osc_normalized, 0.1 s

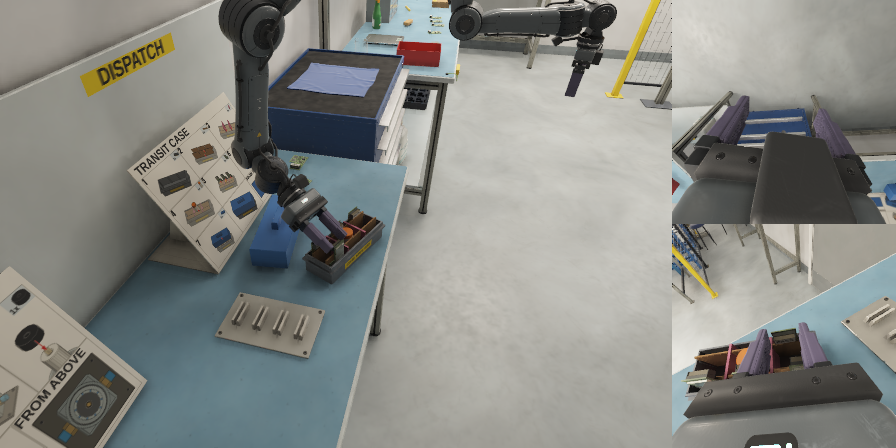R 105 -523 89, 86 -11 -50, -13 -99 -1, 41. L 461 363 211, 0 0 -100, 0 -100 0, 94. Base. Camera 461 -1116 708, -39 66 -64, 86 50 -1

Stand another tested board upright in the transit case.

[0.000, 0.000, 0.000, 0.000, 0.000, 0.000, 0.04, 0.000, 0.000, 0.000, 0.000, 0.000, 0.000, -1.00, 0.000, 0.000, 0.000]
